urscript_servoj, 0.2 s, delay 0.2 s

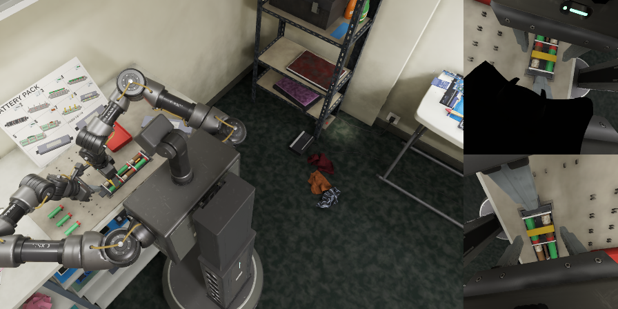R joints 112 -12 -108 94 -65 20 109, 434 75 924, 0 0 -100, 100 -4 0, 75. L joints 105 45 -109 125 -45 10 81, 435 143 927, -2 -53 -85, -100 4 0, 0. Torso joints 673. Base. Camera -391 322 2172, 33 -43 -84, -79 -61 0
servoj([1.9573, -0.2124, -1.8924, 1.6443, -1.1395, 0.3458, 1.9095]) # right
rq_move(82) # right
servoj([1.8267, 0.7876, -1.9084, 2.1895, -0.7906, 0.1700, 1.4058]) # left
rq_move(255) # left
set_torso([0.673])
set_base([0.000, 0.000, 0.0000])

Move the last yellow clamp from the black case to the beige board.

servoj([1.9524, -0.2131, -1.8946, 1.6459, -1.1375, 0.3393, 1.9114]) # right
servoj([1.8170, 0.7880, -1.9114, 2.1882, -0.7875, 0.1617, 1.3986]) # left
rq_move(254) # left
set_base([0.000, 0.000, 0.0002])
